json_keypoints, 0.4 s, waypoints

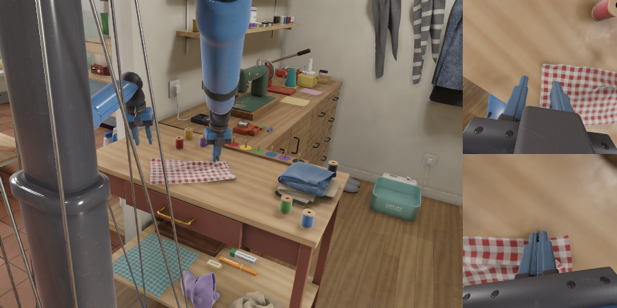R 584 57 840, 10 10 -99, 70 -72 0, 2. L 415 263 916, 25 0 -97, 53 -84 13, 36. Base. Camera -492 -530 1419, 82 40 -42, 46 -88 7
{"right": {"points": [571.6, 45.8, 958.4, 576.1, 65.2, 839.6, 591.4, 49.3, 839.6]}, "left": {"points": [385.4, 262.6, 1032.3, 429.7, 239.1, 919.7, 400.0, 286.1, 912.1]}, "base": [0.0, 0.0, 0.000]}

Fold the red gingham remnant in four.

{"right": {"points": [571.6, 45.8, 958.6, 575.8, 65.5, 839.7, 591.8, 48.9, 839.8]}, "left": {"points": [417.5, 250.4, 1011.3, 452.0, 229.4, 894.8, 421.4, 276.3, 890.8]}, "base": [0.1, 0.1, 0.000]}
